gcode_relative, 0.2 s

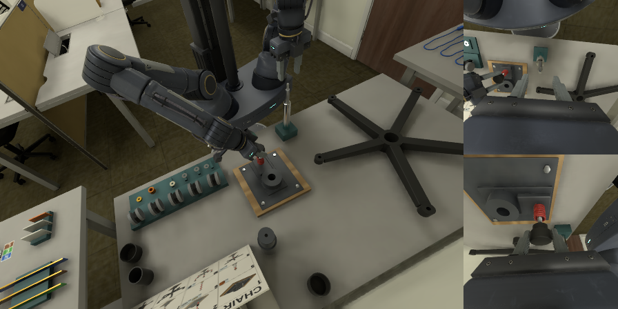R 361 -167 805, 6 55 -83, -99 12 0, 43. L 295 31 987, 0 0 -100, 20 98 0, 50. Base. Camera 737 -421 1426, -56 22 -80, 57 80 -18

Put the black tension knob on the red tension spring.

T1 G91 G1 X0.6 Y0.7 Z-3.5 A0.0 B0.0 C0.0 S39.7
